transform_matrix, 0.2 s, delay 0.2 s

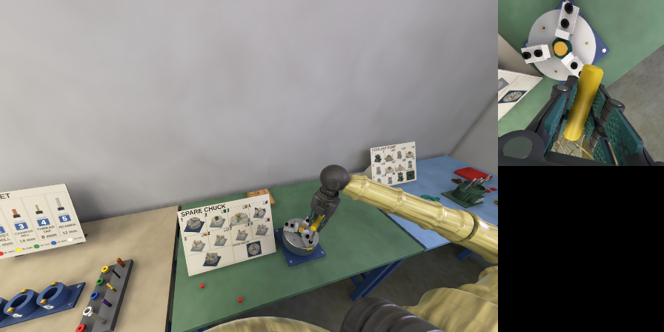R 412 -458 263, 0 1 -100, -92 -40 0, 20. Base. Camera 131 -36 834, 76 -33 -57, -40 -92 0
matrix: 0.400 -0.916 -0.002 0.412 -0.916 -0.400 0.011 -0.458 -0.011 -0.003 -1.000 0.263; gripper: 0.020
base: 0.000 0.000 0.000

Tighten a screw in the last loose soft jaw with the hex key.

matrix: 0.611 -0.792 -0.004 0.419 -0.792 -0.611 0.012 -0.463 -0.012 -0.005 -1.000 0.269; gripper: 0.000
